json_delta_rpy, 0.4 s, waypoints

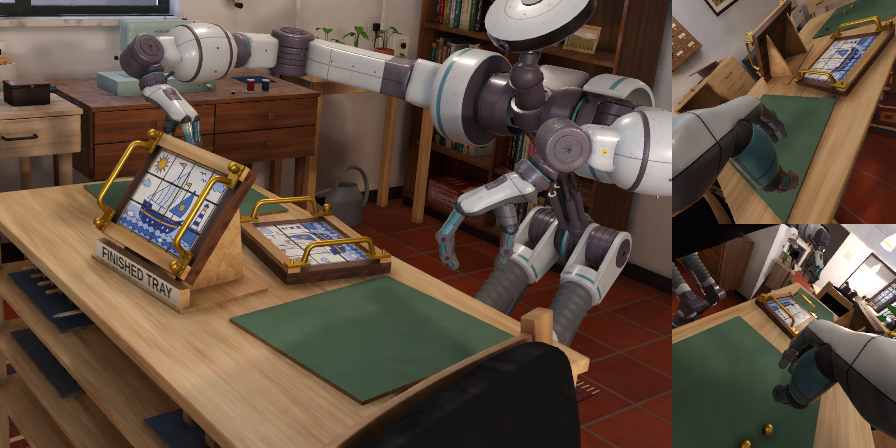R 705 -564 116, 1 6 -100, 0 100 6, 33, tips 22 32 153, 29 85 155, 6 85 154. L 678 257 121, 0 0 -100, -71 70 0, 66, tips 21 -15 153, 30 -101 155, 5 -101 154. Base. Camera 1997 1104 693, -70 -63 -32, -69 72 8

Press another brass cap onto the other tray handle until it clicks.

{"right": {"position": {"x": 27.1, "y": -51.3, "z": -16.4}, "rotation": {"roll": -1.0, "pitch": 0.3, "yaw": 0.6}, "grip": 0.27, "thumb": {"thumb_x": 0.0, "thumb_y": 0.1, "thumb_z": 0.0}, "index": {"index_x": 0.0, "index_y": -0.4, "index_z": 0.0}, "middle": {"middle_x": 0.0, "middle_y": 0.1, "middle_z": 0.0}}, "left": {"position": {"x": 0.2, "y": 0.0, "z": -0.3}, "rotation": {"roll": -0.1, "pitch": 0.0, "yaw": 0.0}, "thumb": {"thumb_x": 0.0, "thumb_y": -0.1, "thumb_z": 0.0}, "index": {"index_x": 0.0, "index_y": -0.2, "index_z": 0.0}, "middle": {"middle_x": 0.0, "middle_y": 0.8, "middle_z": 0.0}}, "base": {"forward": -0.1, "left": 0.0, "turn_left": 0.0}}
